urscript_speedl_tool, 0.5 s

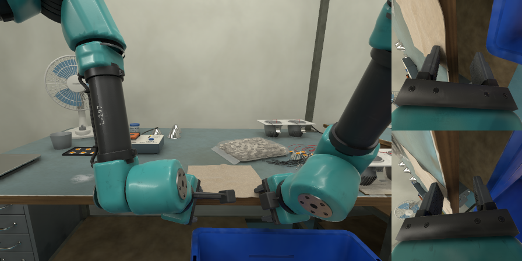R 176 289 444, -19 64 75, 16 77 -62, 55. L -8 289 441, 26 64 72, -22 77 -60, 55. Camera 277, 0 23 97, 100 -1 0

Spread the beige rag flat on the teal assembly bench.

speedl(in_tool([-0.009, 0.020, -0.024, 0.00, 0.00, 0.00]), a=5) # right
rq_move(107) # right
speedl(in_tool([0.009, 0.019, -0.023, 0.00, 0.00, 0.00]), a=5) # left
rq_move(107) # left
